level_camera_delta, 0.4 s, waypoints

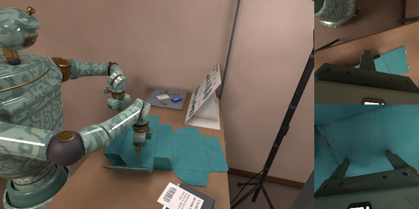R -65 550 589, 1 100 0, 9 0 100, 107. L -194 510 803, -1 100 0, 71 1 70, 0. Base. Camera 565, 0 47 88, 100 0 0

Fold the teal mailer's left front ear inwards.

R499515501500500501501 L557520503500493499500 B500500500
